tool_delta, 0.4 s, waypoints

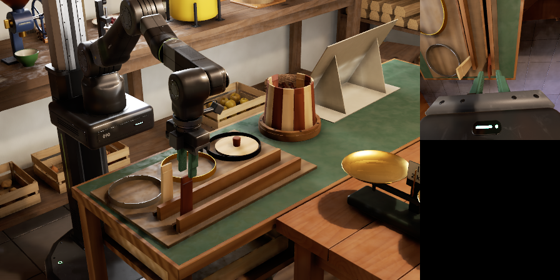R -83 757 1348, -6 100 7, 66 9 -74, 27. Base. Camera 936, -2 45 89, 100 4 0

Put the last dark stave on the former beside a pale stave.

R498499566499500500500 B500500500
